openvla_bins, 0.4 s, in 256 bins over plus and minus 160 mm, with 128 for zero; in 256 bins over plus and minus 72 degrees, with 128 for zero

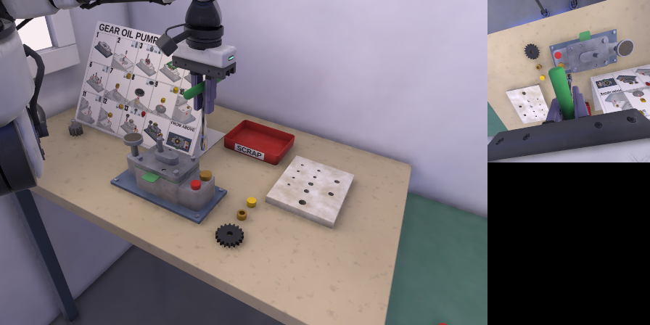R -80 -115 660, -7 81 58, -89 -32 34, 16. Base. Camera 517, 7 -81 -58

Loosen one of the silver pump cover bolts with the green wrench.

115 137 136 128 128 128 1 128 128 128
